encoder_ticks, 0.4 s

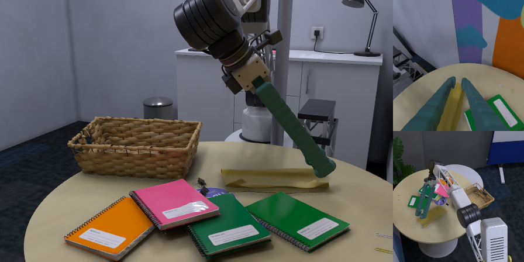R joints -99 52 46 33 106 71, -304 899 811, -46 -47 -76, -55 82 -17, 26. Torso joints 136. Camera -399 1765 1146, 39 -87 -31, -91 -41 0
919,2644,2572,2425,3251,2858,26,136

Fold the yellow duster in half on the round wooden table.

940,2619,2616,2415,3249,2831,26,136
